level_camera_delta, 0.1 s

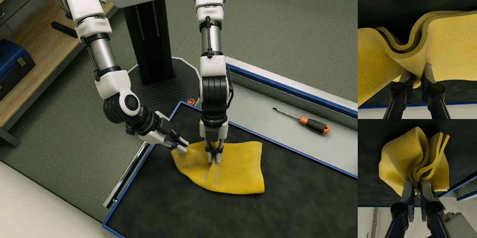R -30 723 309, 61 77 -15, 24 0 97, 7. L 64 768 291, 3 87 -49, 98 -13 -18, 9. Camera 1766, -5 88 48, 100 5 0

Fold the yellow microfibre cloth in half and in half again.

R496513498499499500498 L502501500501500506497
